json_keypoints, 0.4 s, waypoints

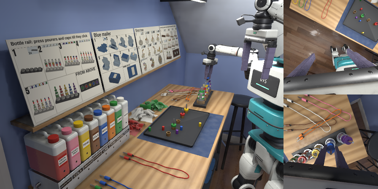R 106 -751 1053, 3 -8 -100, -92 -39 0, 30. L 331 173 1338, 0 0 -100, 0 -100 0, 128. Base. Camera 886 967 1548, -11 -93 -34, -99 12 0
{"right": {"points": [102.3, -742.1, 1172.4, 129.4, -741.6, 1052.9, 83.2, -761.4, 1052.9]}, "left": {"points": [330.5, 172.7, 1457.5, 330.6, 98.5, 1337.6, 330.5, 246.5, 1337.4]}, "base": [0.0, 0.0, 0.000]}

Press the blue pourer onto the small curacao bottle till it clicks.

{"right": {"points": [102.2, -742.0, 1170.4, 125.3, -743.4, 1050.9, 87.3, -759.6, 1050.9]}, "left": {"points": [330.6, 172.9, 1457.4, 330.6, 98.7, 1337.5, 330.5, 246.7, 1337.4]}, "base": [-0.3, 0.0, 0.000]}
